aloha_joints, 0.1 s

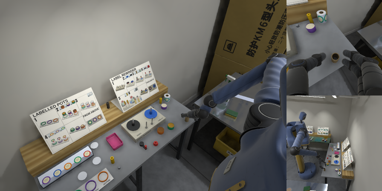R joints 82 99 -128 130 -26 -65 -125, 413 -686 95, 40 -53 -75, -80 -60 0, 50, tips 0 -37 177, 15 35 178, -15 36 178. Torso joints 839. Base. Camera 279 354 1155, 35 -67 -66, -88 -47 0
[1.434, 1.725, -2.242, 2.277, -0.452, -1.142, -2.179, 0.33, 0.000, -0.037, 0.177, 0.015, 0.035, 0.178, -0.015, 0.036, 0.178, 0.839, 0.000, 0.000, 0.000]

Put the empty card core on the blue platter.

[1.313, 1.681, -2.209, 2.234, -0.300, -1.134, -2.247, 0.33, 0.000, -0.037, 0.177, 0.015, 0.035, 0.178, -0.015, 0.036, 0.178, 0.839, 0.000, 0.000, 0.000]
